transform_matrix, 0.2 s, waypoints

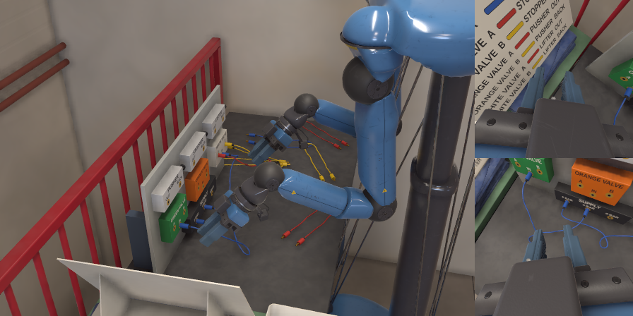R 401 10 273, 61 43 -67, 57 -82 0, 28. L 429 399 273, 65 35 -67, 47 -88 0, 28. Base. Camera 32 1381 1157, 25 -81 -53, -96 -28 -3
right matrix: 0.545 0.574 0.611 0.401 0.383 -0.819 0.427 0.010 0.746 0.001 -0.666 0.273; gripper: 0.028
left matrix: 0.594 0.474 0.650 0.429 0.317 -0.880 0.352 0.399 0.739 -0.003 -0.673 0.273; gripper: 0.028
base: 0.000 0.000 0.000

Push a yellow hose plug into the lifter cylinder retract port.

right matrix: 0.579 0.530 0.619 0.409 0.355 -0.848 0.394 -0.004 0.734 -0.008 -0.679 0.277
left matrix: 0.594 0.474 0.650 0.429 0.318 -0.880 0.352 0.399 0.739 -0.003 -0.674 0.273
